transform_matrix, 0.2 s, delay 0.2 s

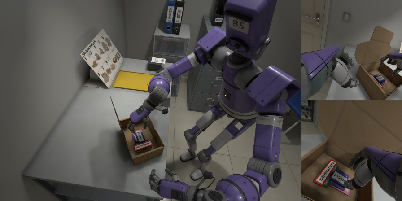R 574 -18 100, 1 2 -100, 100 0 1, 45, tips 15 14 125, 23 74 125, 6 75 126, -10 42 57. L 575 238 141, -6 -81 -59, -97 17 -14, 40, tips 15 -19 125, 22 -75 125, 4 -74 125, -13 -75 122. Base. Camera 740 446 805, -31 -63 -71, -92 39 4
right matrix: -0.004 1.000 0.006 0.574 1.000 0.004 0.023 -0.018 0.023 0.006 -1.000 0.100; gripper: 0.045; thumb: 0.015 0.014 0.125; index: 0.023 0.074 0.125; middle: 0.006 0.075 0.126; ring: -0.010 0.042 0.057
left matrix: -0.214 -0.975 -0.060 0.575 -0.565 0.174 -0.807 0.238 0.797 -0.139 -0.588 0.141; gripper: 0.040; thumb: 0.015 -0.019 0.125; index: 0.022 -0.075 0.125; middle: 0.004 -0.074 0.125; ring: -0.013 -0.075 0.122
base: 0.000 0.000 0.000

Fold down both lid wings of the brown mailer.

right matrix: 0.006 1.000 0.002 0.564 0.972 -0.006 0.236 -0.098 0.236 0.001 -0.972 0.133; gripper: 0.049; thumb: 0.015 0.015 0.125; index: 0.023 0.078 0.125; middle: 0.006 0.079 0.126; ring: -0.010 0.041 0.066
left matrix: -0.214 -0.975 -0.060 0.575 -0.566 0.174 -0.806 0.237 0.796 -0.139 -0.589 0.141
